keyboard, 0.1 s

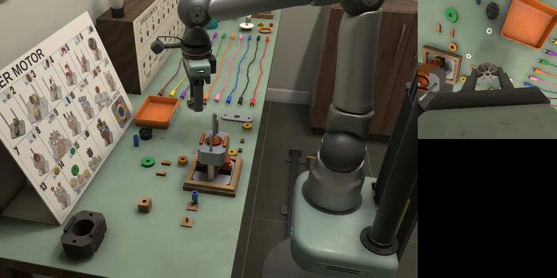R -31 489 846, -1 100 0, -20 -1 98, 45. Camera 597, 0 58 81, 100 0 0

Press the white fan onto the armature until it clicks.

> d4 r15 s15 q6 x10
